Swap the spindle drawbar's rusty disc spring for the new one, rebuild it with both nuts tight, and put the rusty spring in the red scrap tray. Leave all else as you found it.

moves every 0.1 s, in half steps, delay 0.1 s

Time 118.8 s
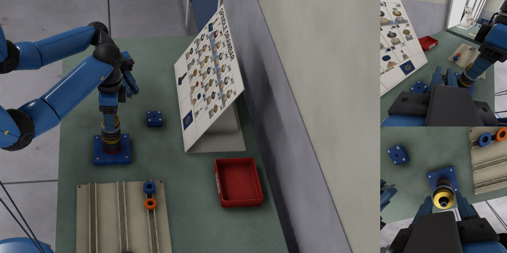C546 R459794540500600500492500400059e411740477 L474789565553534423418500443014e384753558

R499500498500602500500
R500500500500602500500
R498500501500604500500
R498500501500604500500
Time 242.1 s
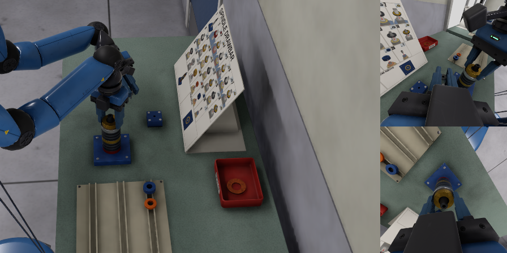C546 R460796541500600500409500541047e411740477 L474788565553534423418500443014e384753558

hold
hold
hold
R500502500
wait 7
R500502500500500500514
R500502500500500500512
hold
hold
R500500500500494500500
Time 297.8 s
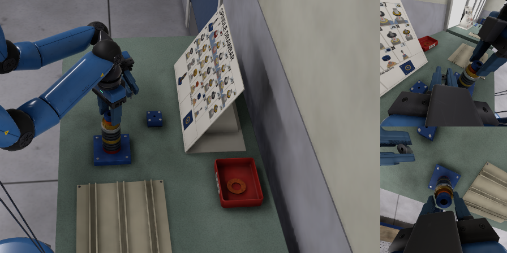C546 R459791540500600501574500433047e411740477 L474789565553534423418500443014e384753558

R500500500500396500500
R500500500500398500500
R500498500500398500500
R500498500500396500500
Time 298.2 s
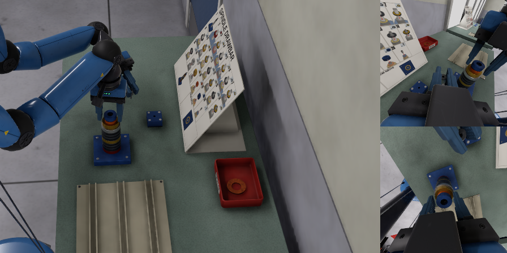C546 R459791540500600500600500505047e411740477 L474789565553534423418500443014e384753558

R500500500500396500500
R499500498500396500500
R499498498500396500500
R500500500500396500500
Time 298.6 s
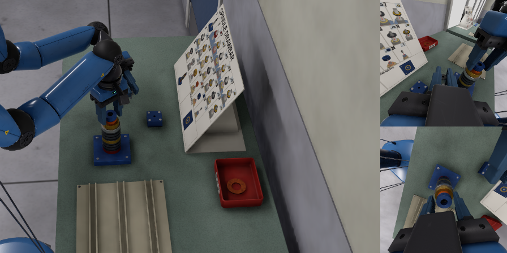C546 R459791540499600500566500575047e411740477 L474789565553534423418500443014e384753558

R500500500500398500500
R500498500502398499500
R500498500502396499500
R499500498500400500500
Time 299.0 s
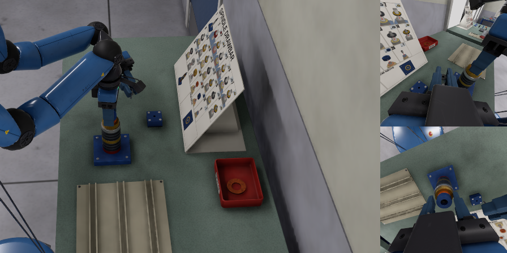C546 R460791540500600500493500600047e411740477 L474789565553534423418500443014e384753558

R499500498500422500500
R500500500500450500500
R502500499500476500500
R500500500500492500500
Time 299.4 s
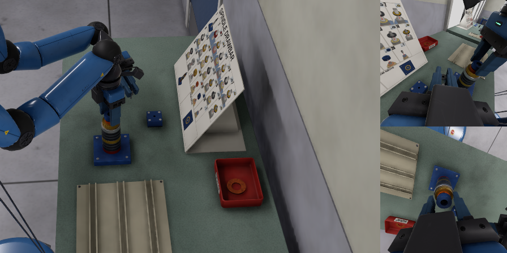C546 R460791540500600500439500579047e411740477 L474789565553534423418500443014e384753558

hold
R500498500500500500460
R500498500500502500460
R500500500500502500460
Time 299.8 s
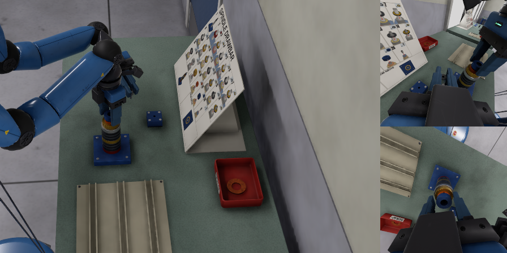C546 R460791540500600500436500577047e411740477 L474789565553534423418500443014e384753558

hold
R500498500500500500460
hold
hold
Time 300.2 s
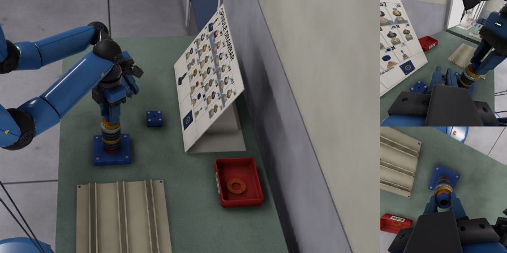C546 R460791541500600500436500577035e411740477 L474789565553534423418500443014e384753558

R499498498500514500500
R500498500500532500500
R499498498500560500500
R499498498500588500500
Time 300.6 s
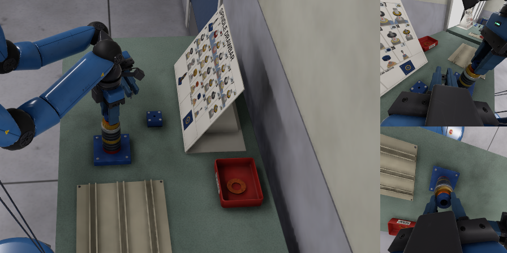C546 R460791540500600500451500587035e411740477 L474789565553534423418500443014e384753558

R499498498500602500500
R499498498500604500500
R499498498500602500500
R499498498500604500500
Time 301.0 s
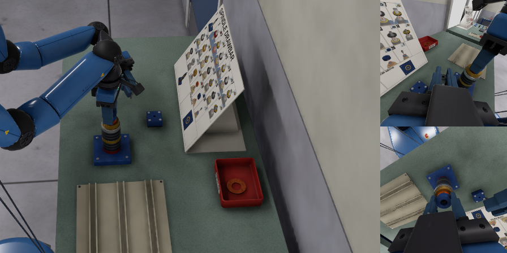C546 R460791540500600500525500597035e411740477 L474789565553534423418500443014e384753558

R499498498500604500500
R499498498500604500500
R499498496500604500500
R499498496500604500500
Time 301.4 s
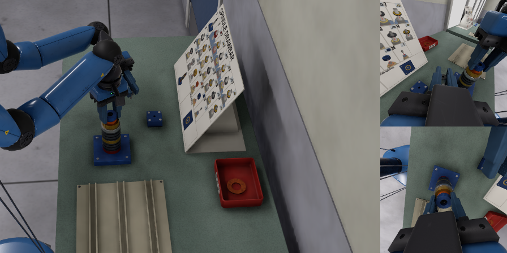C546 R459791540500600500586500550035e411740477 L474789565553534422418500443014e384753558

R499498496500602500500
R497498497500602500500
R497498497500604500500
R497498497500604500500
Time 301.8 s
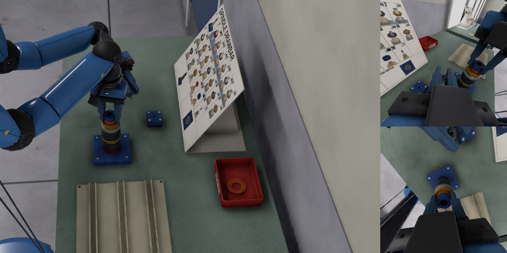C546 R459791540500600501597500474035e411740477 L474789565553534422418500443014e384753558

R497498497500604500500
R497498497500604500500
R497496497500604500500
R497496497500604500500
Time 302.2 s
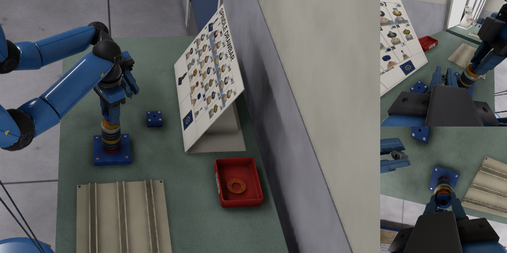C546 R459791540500600501557500418035e411740477 L474789565553534422418500443014e384753558

R497496497500604500500
R497498497500602500500
R496498498500604500500
R496498498500604500500
